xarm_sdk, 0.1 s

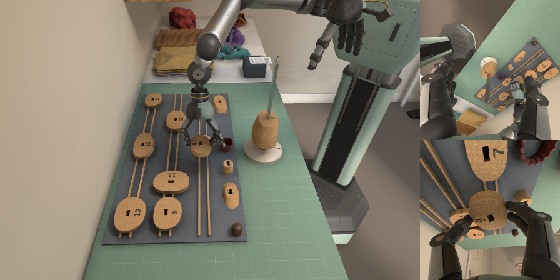R 721 -272 917, 25 23 -94, -64 77 2, 62, tips 0 -41 145, 23 35 146, 0 39 146, -23 79 145. L 530 12 1257, 0 0 -100, 98 -17 0, 126, tips 0 76 145, 23 -74 147, 0 -74 147, -23 -74 147. Base. Camera 1231 242 1575, -55 -50 -67, -68 74 0
right.set_servo_cartesian([721.1, -272.2, 917.2, 178.9, 19.6, -140.3])
right.set_gripper_position(420)
right.move_thumb(0.0, -40.5, 144.8)
right.move_index(23.0, 35.5, 146.4)
right.move_middle(0.0, 39.5, 146.3)
right.move_ring(-23.0, 78.9, 144.7)
left.set_servo_cartesian([530.1, 12.4, 1257.5, -179.8, 0.3, 80.0])
left.set_gripper_position(850)
left.move_thumb(0.0, 75.7, 144.9)
left.move_index(23.0, -74.1, 146.5)
left.move_middle(0.0, -74.1, 146.5)
left.move_ring(-23.0, -74.1, 146.5)
base.move(0.0, 0.0, 0.0)

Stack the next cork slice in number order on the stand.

right.set_servo_cartesian([710.1, -297.4, 929.9, 178.5, 19.7, -131.3])
right.set_gripper_position(320)
right.move_thumb(0.0, -23.1, 141.8)
right.move_index(23.0, 22.5, 144.3)
right.move_middle(0.0, 24.4, 144.3)
right.move_ring(-23.0, 78.8, 144.8)
left.set_servo_cartesian([530.4, 12.1, 1257.2, -179.7, 0.2, 80.0])
base.move(-0.2, 0.0, 0.0)
